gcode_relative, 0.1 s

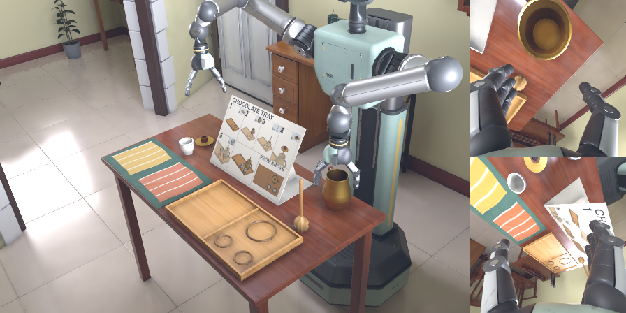R 511 -367 1079, 9 15 -98, -86 50 0, 126, tips 0 -75 145, 23 74 147, 0 74 147, -23 74 147. L 431 265 918, -1 -2 -100, -52 86 -1, 108, tips 0 64 145, 23 -62 147, 0 -62 147, -23 -62 147. Base. Camera 1450 1164 1883, -48 -70 -53, -79 60 -8

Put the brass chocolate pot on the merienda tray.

T2 G91 G1 X-11.6 Y-10.0 Z6.1 A0.0 B0.0 C0.0 S107.8
